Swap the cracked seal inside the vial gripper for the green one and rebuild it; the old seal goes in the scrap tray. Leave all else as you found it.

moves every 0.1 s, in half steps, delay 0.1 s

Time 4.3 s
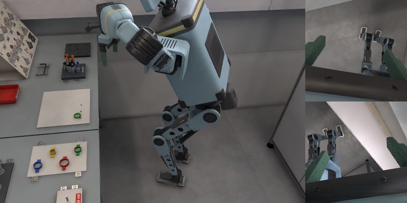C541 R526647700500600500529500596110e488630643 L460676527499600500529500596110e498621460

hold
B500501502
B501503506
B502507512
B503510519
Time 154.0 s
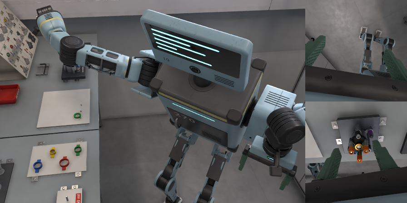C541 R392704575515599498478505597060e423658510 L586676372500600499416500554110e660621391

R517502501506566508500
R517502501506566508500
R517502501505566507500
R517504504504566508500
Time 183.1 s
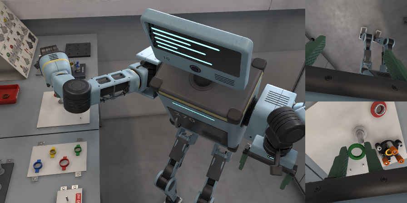C541 R398718514501600500513500599031e438664447 L586676372500600499416500554110e661621391

hold
hold
hold
hold
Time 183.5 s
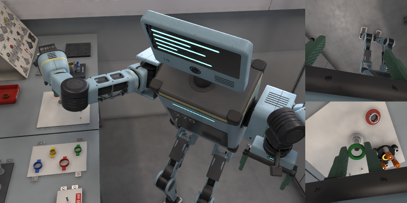C541 R397718516500600500515500599031e437665448 L586676372500600499416500554110e661622391

R500518500
R500536500
R500548500
R500548500
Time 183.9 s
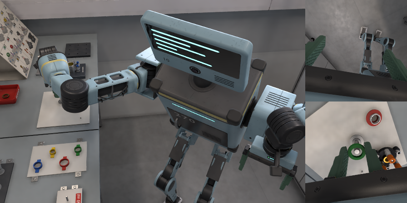C541 R397722516500600500515500599031e437667448 L586676372500600499416500554110e660622391

R500536500
R502520501
R500510500
hold
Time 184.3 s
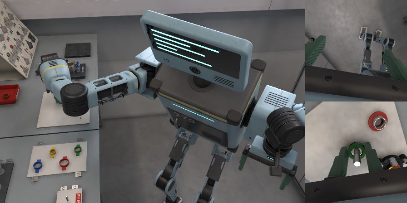C541 R397730516500600500515500599031e436671448 L586676372500600499416500554110e660622391

R498502499
hold
R501502498
hold
R501502498
R503502500
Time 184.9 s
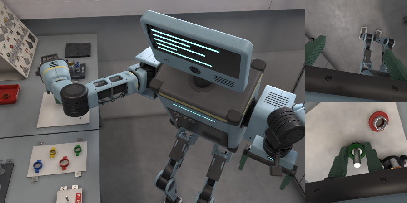C541 R397731515500600500515500599031e437671448 L586676372500600499416500554110e660622391

R502504501
R500502503
hold
R499500502
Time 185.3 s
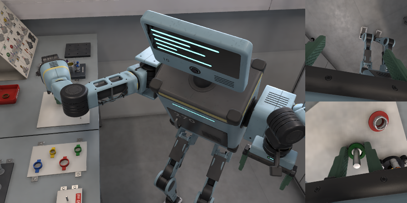C541 R397731516500600500515500599031e437672448 L586676372500600499416500554110e660622391

R497502500
R498504499
R500506497
R501506498
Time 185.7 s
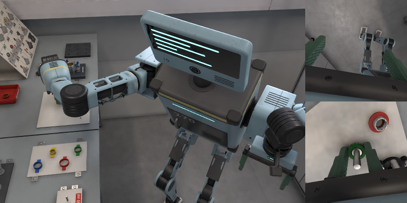C541 R397732516499600500515500599031e436672448 L586676372500600499416500554110e660622391

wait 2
R500502500
R500500500
R498500499501500498500
R497500500
hold
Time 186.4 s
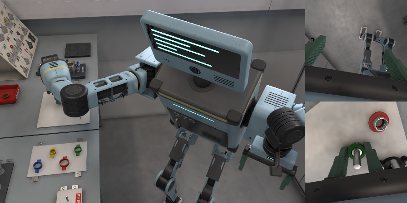C541 R396732516500600500515500599031e436672448 L586676372500600499416500554110e660622391

R499500502
R497500500
R497502500
hold
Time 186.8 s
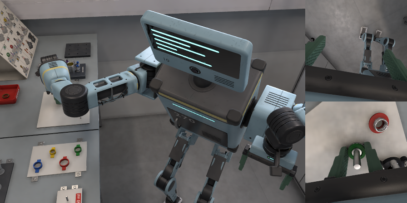C541 R396732516500600500515500599031e436672448 L586676372500600499416500554110e660622391

R500504503
hold
R502506501
hold
R500508500
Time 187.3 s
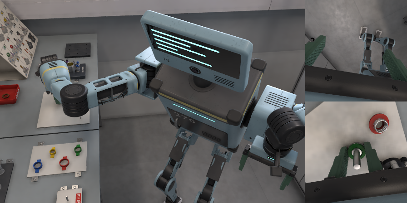C541 R396732516500600500515500599031e436672449 L586676372500600499416500554110e660622391

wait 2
R502504501
R502500501
R500500500
R497500500
hold
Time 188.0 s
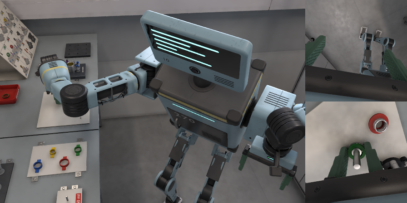C541 R396732516500600500515500599031e436672449 L586676372500600499416500554110e660622391

hold
R498500499
R498502499
R500502500e500494500
R500504503
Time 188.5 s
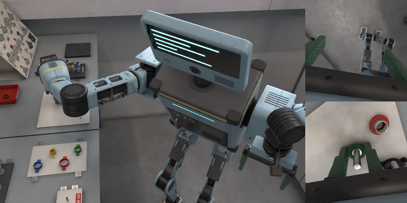C541 R395732516500600500515500599031e436672449 L586676372500600499416500554110e660622391

hold
hold
R500506500
R500508500
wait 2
R500504500
R500500500
R499500502
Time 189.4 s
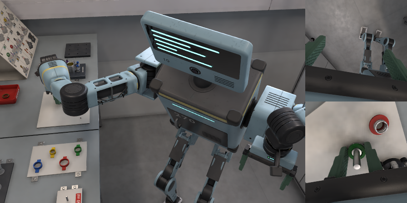C541 R396732516500600500515500599031e436671449 L586676372500600499416500554110e660622391

hold
R496500502
hold
hold
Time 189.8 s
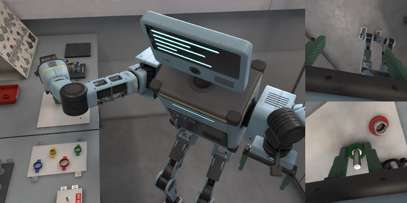C541 R395732516500600500515500599031e436671449 L586676372500600499416500554110e660622391

R498502499
R500502500
R500504503
hold
R500504500
R500506500
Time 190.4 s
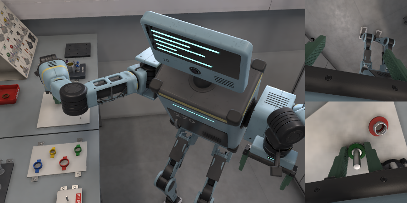C541 R395732516500600500515500599031e436671450 L586676372500600499416500554110e661622391

R500508500
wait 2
R500508500500500500514
R500508500500500500513
hold
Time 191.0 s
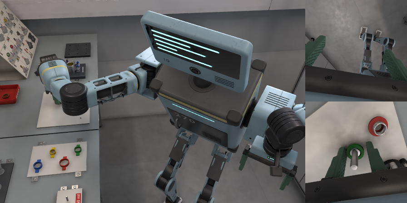C541 R395732516500600500515500599044e436671450 L586676372500600499416500554110e660622391

hold
R500490497
R500454500
R496430507
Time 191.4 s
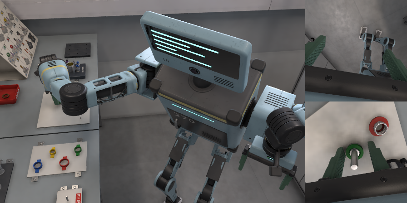C541 R395730516500600500515500599044e436671449 L585676372500600499416500554110e660622391

R491430521
R480452540500500500505
R468484561
R470504558500500500497
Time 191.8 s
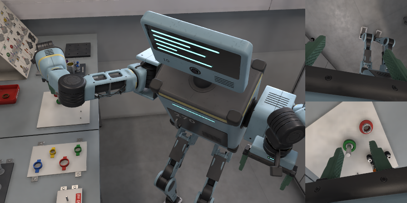C541 R392718522500600500515500599049e434665454 L586676372500600499416500554110e661622391

R486506530
R498502506500500500500
hold
hold
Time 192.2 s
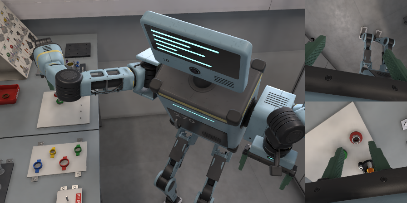C541 R389719529500600500515500599046e429665461 L586676372500600499416500554110e661622391

R500500500
hold
hold
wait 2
R499528502
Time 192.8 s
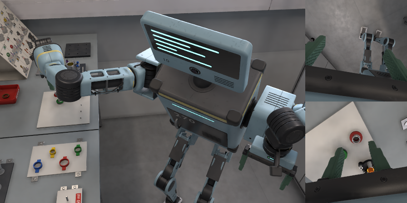C541 R389719528500600500515500599046e429665461 L586676372500600499416500554110e660622391

R499556502
R499562502
R500552500
R500536500
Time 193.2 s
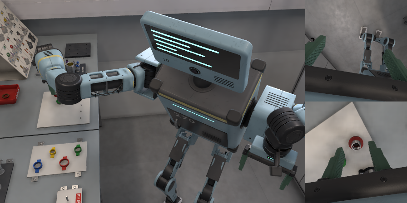C541 R389728529500600500515500599046e429669461 L586676372500600499416500554110e660622391

R500524500
R500512500
hold
R500504500500500500460
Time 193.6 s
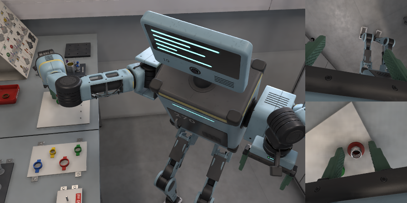C541 R389733529500600500515500599046e429672461 L586676372500600499416500554110e661622391

R500504500500500500460
R502502501501500498460
R502502501501500498470
hold
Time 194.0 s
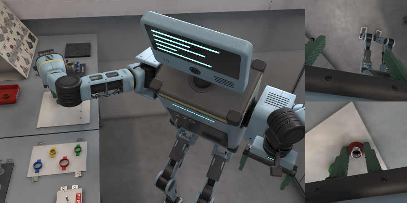C541 R389733528500600500515500599029e429672461 L586676372500600499416500554110e660622391

hold
R500490500
R500470500
R498444499
R500426500
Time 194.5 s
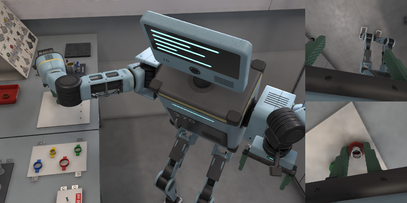C541 R389730529500600500515500599028e429671461 L586676372500600499416500554110e660622391

R500436500
R500468500
hold
hold
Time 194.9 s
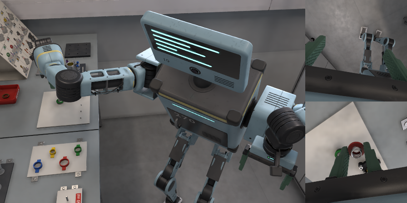C541 R389718529500600500515500599028e429665461 L586676372500600499416500554110e660622391

hold
R504500493
R508500484
R516500471
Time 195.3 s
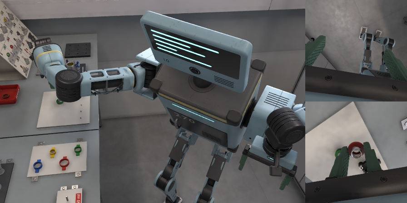C541 R389718528500600500515500599028e430665461 L586676372500600499416500554110e660622391

R521500465
R522500464
R521500465
R517500470e520492472
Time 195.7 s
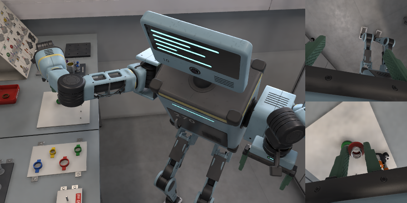C541 R393718521500600500515500599028e434665454 L586676372500600499416500554110e660622391

R512500479
R506500489
hold
R500500500
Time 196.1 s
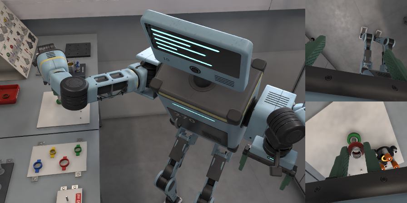C541 R396718516500600500515500599028e437664449 L586676372500600499416500554110e660621391

hold
R501502498
R499508494
R499516492
R499522494
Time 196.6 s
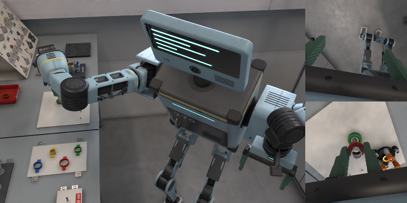C541 R396720515500600500515500599028e437665449 L586676372500600499416500554110e660621391

R500528497
R500534500
R500540500
R500534500
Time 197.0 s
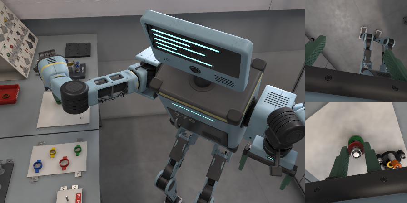C541 R396726515500600500515500599028e437668448 L586676372500600499416500554110e660621391

R500524500
hold
R500504500
hold
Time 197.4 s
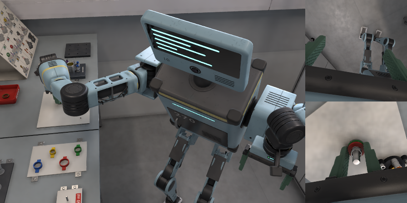C541 R396730515500600500515500599028e437671448 L586676372500600499416500554110e661621391

hold
R500504500500500500514
R500504500500500500510
hold
hold
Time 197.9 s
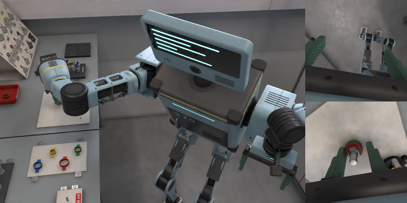C541 R396730515500600500515500599038e437671448 L586676372500600499416500554110e660621391

R500494500
R500474500
R499466502
R500480500
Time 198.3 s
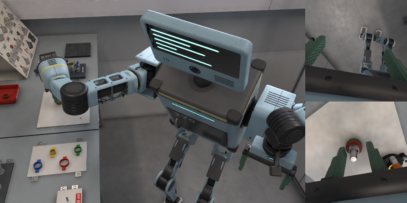C541 R396727515500600500515500599038e437669448 L586676372500600499416500554110e660621391

hold
hold
R500500500500500500462
hold
hold
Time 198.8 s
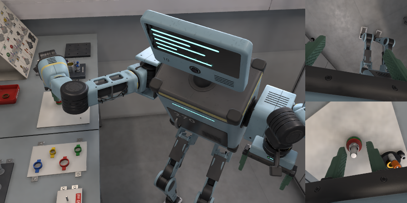C541 R396725515500600500515500599038e437668448 L586676372500600499416500554110e660621391

hold
hold
hold
R499498502
R497486500
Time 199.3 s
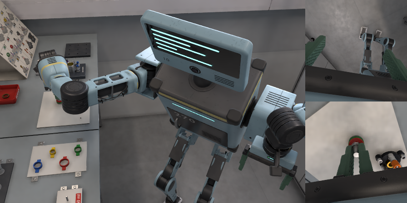C541 R396725515500600500515500599011e437668448 L586676372500600499416500554110e660621391

R498470499
R501450498
R500436500
R500434500
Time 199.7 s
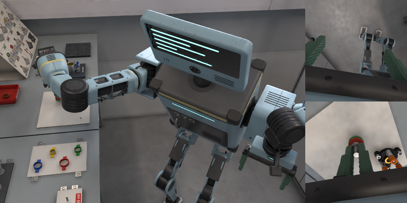C541 R396719515500600500515500599011e437665448 L586676372500600499416500554110e660621391

R500440500
R500464500
R500488500
hold
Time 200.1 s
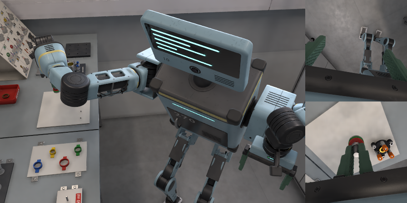C541 R396707515500600500515500599011e438660449 L586676372500600499416500554110e660621391

hold
R501500543
R501500587
R503500613
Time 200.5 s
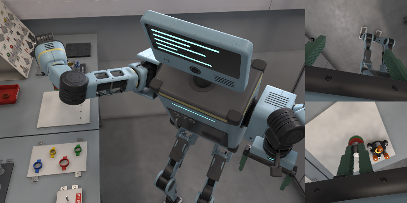C541 R396707521500600500515500599011e436659451 L586677372500600499416500554110e661621391

R503500619
R503498619
R503498619
R503498622
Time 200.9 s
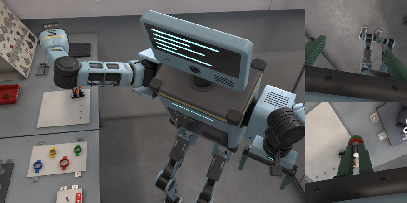C541 R397707547501600500515500599011e427658471 L586676372500600499416500554110e661621391

R503500622
R504500615
R502498598
R501498558
